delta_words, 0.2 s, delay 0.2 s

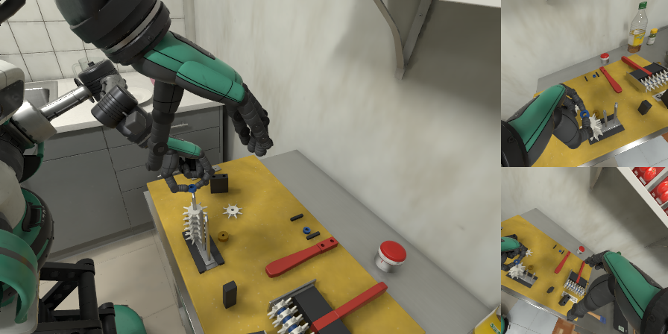R -44 178 275, 0 100 0, 87 0 49, 96, tips 15 -12 123, 21 106 124, 4 106 125, -13 107 122, -28 104 102. L -101 398 445, 18 93 -32, -87 0 -48, 6, tips 18 -31 106, 18 -60 108, 6 -44 66, -10 -42 59, -21 -41 53. Base. Camera 613, 3 59 81, 100 -6 0

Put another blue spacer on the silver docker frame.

R right 0 L right 1 down 6 away 1 close 3t500499499i501504498m500500500r500500500l500500500 B500500500
